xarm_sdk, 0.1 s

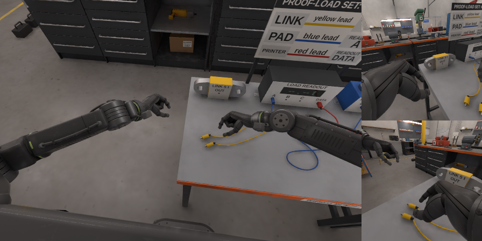R 471 -106 939, -30 54 -79, 88 48 0, 12, tips 13 22 104, 13 56 105, 5 36 62, -9 34 55, -18 32 50. L 501 102 986, 14 -61 -78, -98 1 -18, 11, tips 12 -23 104, 12 -56 105, 6 -36 62, -8 -34 56, -18 -33 50. Base. Head 7 56. Camera 125 8 1487, 56 7 -83, 12 -99 0
right.set_servo_cartesian([471.2, -106.3, 938.7, 179.9, -38.2, 118.8])
right.set_gripper_position(122)
right.move_thumb(13.1, 22.3, 104.1)
right.move_index(12.6, 56.4, 105.0)
right.move_middle(5.2, 36.5, 62.0)
right.move_ring(-8.6, 33.8, 55.5)
right.move_little(-18.2, 32.3, 50.3)
left.set_servo_cartesian([501.2, 101.9, 985.6, -167.2, -37.1, -98.2])
left.set_gripper_position(114)
left.move_thumb(12.3, -22.9, 104.3)
left.move_index(12.5, -56.2, 105.1)
left.move_middle(5.5, -36.3, 62.0)
left.move_ring(-8.1, -34.0, 55.5)
left.move_little(-18.1, -33.1, 49.7)
base.move(0.0, 0.0, 0.0)
head.move(6.8, 55.6)

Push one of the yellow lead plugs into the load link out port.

right.set_servo_cartesian([471.7, -108.0, 919.4, 180.2, -37.8, 118.0])
right.set_gripper_position(123)
right.move_thumb(13.0, 22.2, 104.1)
right.move_index(12.5, 56.1, 105.0)
right.move_middle(5.1, 36.6, 62.1)
right.move_ring(-8.6, 33.8, 55.4)
right.move_little(-18.0, 32.3, 50.4)
left.set_servo_cartesian([501.1, 101.9, 985.6, -167.1, -37.2, -98.2])
left.set_gripper_position(116)
left.move_thumb(12.2, -23.0, 104.3)
left.move_index(12.3, -56.0, 105.0)
left.move_middle(4.7, -36.8, 61.9)
left.move_ring(-8.2, -34.0, 55.0)
left.move_little(-17.9, -33.1, 49.5)
base.move(0.0, 0.1, 0.0)
